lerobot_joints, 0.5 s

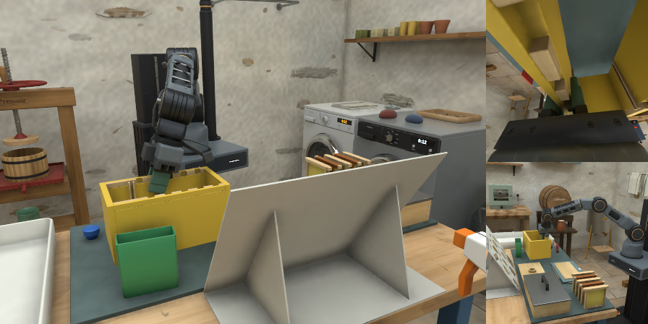R joints 31 50 60 -20 65 -103, 555 -363 149, -7 -32 -95, 98 -18 -1, 15. Torso joints 492. Base. Camera 1306 -671 441, -77 57 -29, 60 80 -1
{"j1.pos": 30.8, "j2.pos": 50.0, "j3.pos": 60.1, "j4.pos": -20.0, "j5.pos": 64.9, "j6.pos": -102.6, "grip.pos": 16, "t1.pos": 491.5, "forward.pos": 0.0, "left.pos": 0.0, "turn_left.pos": 0.0}

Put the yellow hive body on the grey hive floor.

{"j1.pos": 19.9, "j2.pos": 41.5, "j3.pos": 73.8, "j4.pos": -21.0, "j5.pos": 63.3, "j6.pos": -89.2, "grip.pos": 0, "t1.pos": 491.7, "forward.pos": 0.0, "left.pos": 0.0, "turn_left.pos": 0.0}
